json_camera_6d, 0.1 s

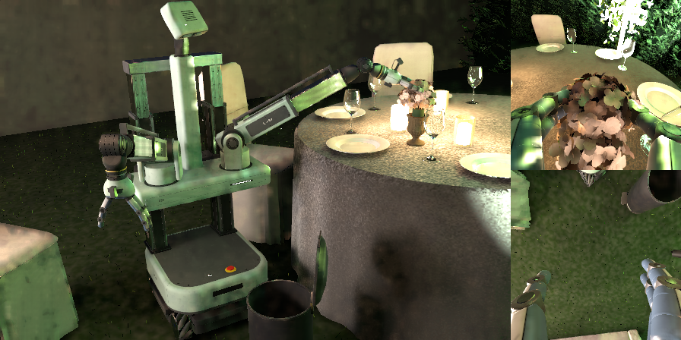R -387 159 1469, 5 94 34, 99 1 -17, 126, tips 0 -75 146, 12 74 147, -12 74 147. L 679 -346 2088, 92 37 11, -3 35 -94, 77, tips 0 50 145, 12 -43 147, -12 -45 146. Camera 1430, -5 -94 -35
{"right": {"position": [-0.387, 0.159, 1.469], "rotation": [0.164, -0.346, 0.924, 0.985, 0.014, -0.169], "gripper": 0.126, "thumb": [0.000, -0.075, 0.146], "index": [0.012, 0.074, 0.147], "middle": [-0.012, 0.074, 0.147]}, "left": {"position": [0.679, -0.346, 2.088], "rotation": [0.382, -0.863, -0.330, -0.026, 0.347, -0.938], "gripper": 0.077, "thumb": [0.000, 0.050, 0.145], "index": [0.012, -0.043, 0.147], "middle": [-0.012, -0.045, 0.146]}}

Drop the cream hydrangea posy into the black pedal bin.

{"right": {"position": [-0.387, 0.159, 1.469], "rotation": [0.164, -0.347, 0.924, 0.985, 0.013, -0.170], "gripper": 0.126, "thumb": [0.000, -0.075, 0.146], "index": [0.012, 0.074, 0.147], "middle": [-0.012, 0.074, 0.147]}, "left": {"position": [0.678, -0.353, 2.086], "rotation": [0.380, -0.865, -0.329, -0.026, 0.346, -0.938], "gripper": 0.063, "thumb": [0.000, 0.032, 0.145], "index": [0.012, -0.023, 0.144], "middle": [-0.012, -0.034, 0.146]}}
